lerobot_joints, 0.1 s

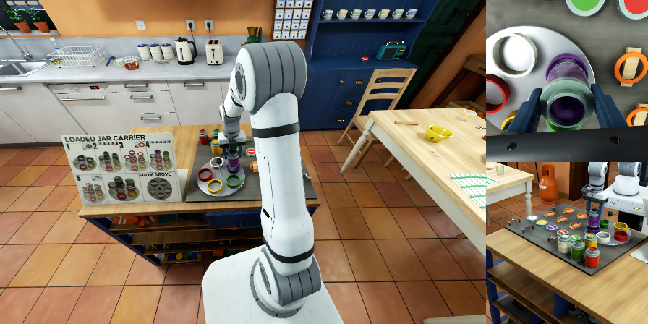R joints -1 26 109 0 46 8, 560 5 115, 0 0 -100, -12 -99 0, 55. Torso joints 555. Camera 0 127 686, 65 -20 -73, -29 -96 0
{"j1.pos": -0.5, "j2.pos": 25.7, "j3.pos": 108.5, "j4.pos": -0.1, "j5.pos": 45.6, "j6.pos": 7.6, "grip.pos": 50, "t1.pos": 555.0}

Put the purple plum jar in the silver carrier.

{"j1.pos": -0.6, "j2.pos": 26.7, "j3.pos": 109.1, "j4.pos": -0.1, "j5.pos": 43.9, "j6.pos": 7.6, "grip.pos": 43, "t1.pos": 555.1}
